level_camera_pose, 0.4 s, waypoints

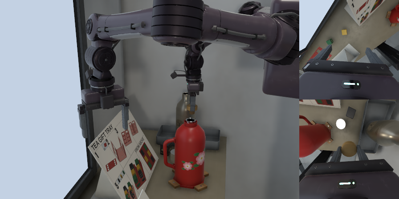R 186 505 1354, -1 100 0, 6 0 100, 47. L -132 376 833, 0 100 1, 90 -1 43, 110. Base. Camera 761, 0 33 94, 100 1 0
R547626589499600500506500600047 L467594458500600501590499543110 B500500500

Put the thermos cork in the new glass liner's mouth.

R544608574500600500506500600044
